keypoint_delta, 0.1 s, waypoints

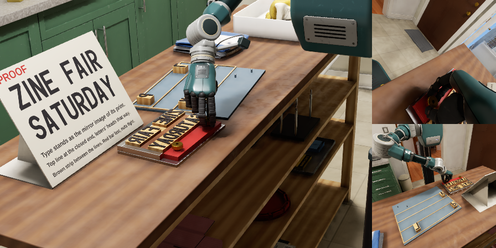R 27 629 1403, 0 100 -1, -12 0 -99, 16, tips 16 32 124, 25 62 125, 4 62 124, -10 40 60, -21 40 54. Base. Camera 664, -2 41 91, 100 5 0

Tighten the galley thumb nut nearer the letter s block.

R500498499500501485500501515t504535484i496483493m501484492r500501497l500501498 B500500500
